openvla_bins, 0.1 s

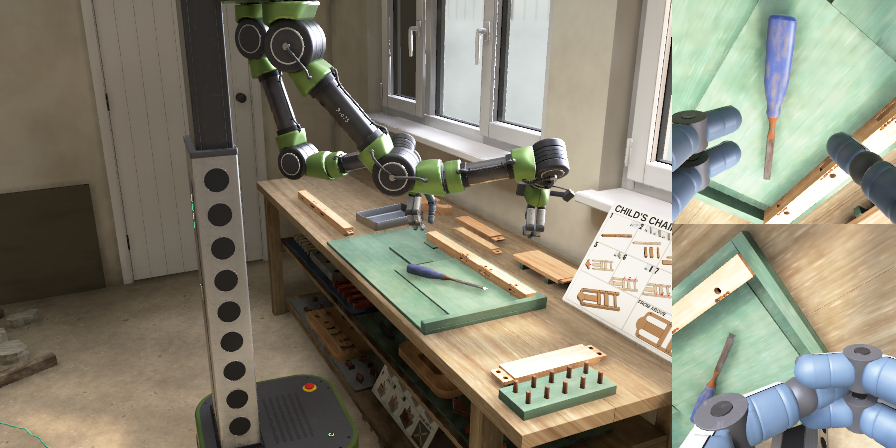R 475 22 1571, -3 88 47, -14 46 -87, 0, tips 0 26 128, 12 14 120, -12 13 120. L 258 -6 1856, 16 96 23, 62 -27 73, 50, tips 0 34 145, 12 -33 146, -12 -33 146. Base. Camera 774, -3 -95 -32

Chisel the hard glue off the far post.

128 134 130 128 128 128 0 128 128 128 128 128 128 128 128 128 128 134 130 128 128 128 102 128 128 128 128 128 128 128 128 128 128 128 128
